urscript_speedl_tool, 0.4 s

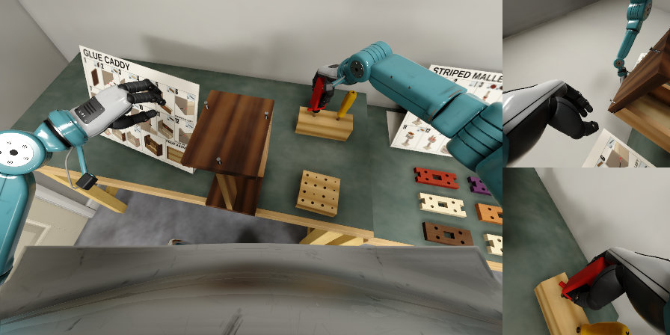R 224 518 535, 0 100 0, -26 0 97, 36, tips 16 21 124, 21 72 125, 4 72 125. L -204 347 329, 42 65 63, -62 72 -32, 21, tips 15 -29 124, 21 -64 126, 4 -65 125. Base. Head 0 62. Camera 1479, 0 88 47, 100 0 0

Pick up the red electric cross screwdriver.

speedl(in_tool([0.001, -0.002, -0.026, 0.00, 0.00, 0.00]), a=5) # right
rq_move(200) # right
set_thumb([0.000, 0.000, 0.000]) # right
set_index([0.000, 0.000, 0.000]) # right
set_middle([0.000, 0.000, 0.000]) # right
speedl(in_tool([0.000, 0.000, 0.000, 0.00, 0.00, 0.00]), a=5) # left
rq_move(199) # left
set_thumb([0.000, 0.000, 0.000]) # left
set_index([0.000, 0.000, 0.000]) # left
set_middle([0.000, 0.000, 0.000]) # left
set_base([0.000, 0.000, 0.000])
set_head([0.00, 0.00])
